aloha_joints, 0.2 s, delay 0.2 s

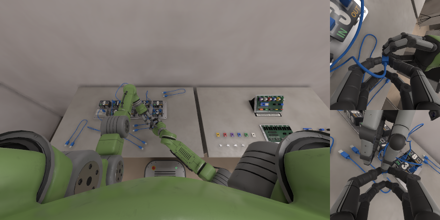R joints -45 -48 65 63 -12 -37 101, 421 77 81, 65 39 -65, 70 -63 33, 6, tips 18 -12 145, 18 11 146, -18 5 146, -18 -4 146. L joints 3 6 60 9 79 -141 86, 424 117 99, -52 -43 -74, -63 -39 67, 8, tips 18 12 145, 18 -12 145, -18 -5 147, -18 4 147. Torso joints 815. Base. Head 0 60. Camera 99 0 844, 49 0 -87, 0 -100 0
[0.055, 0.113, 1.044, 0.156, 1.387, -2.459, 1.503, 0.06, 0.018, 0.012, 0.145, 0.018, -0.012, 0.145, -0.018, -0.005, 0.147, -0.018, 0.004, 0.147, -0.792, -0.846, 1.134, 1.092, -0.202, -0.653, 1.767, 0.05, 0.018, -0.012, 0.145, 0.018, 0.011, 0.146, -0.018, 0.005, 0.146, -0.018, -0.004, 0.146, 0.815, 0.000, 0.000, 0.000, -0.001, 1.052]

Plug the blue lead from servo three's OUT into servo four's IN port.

[0.056, 0.113, 1.045, 0.155, 1.388, -2.460, 1.503, 0.00, 0.018, -0.017, 0.128, 0.018, 0.028, 0.118, -0.018, 0.038, 0.112, -0.018, -0.038, 0.113, -0.792, -0.847, 1.133, 1.092, -0.202, -0.652, 1.767, 0.12, 0.018, -0.017, 0.145, 0.018, 0.016, 0.146, -0.018, 0.011, 0.146, -0.018, -0.010, 0.146, 0.815, 0.000, 0.000, 0.000, -0.003, 1.053]
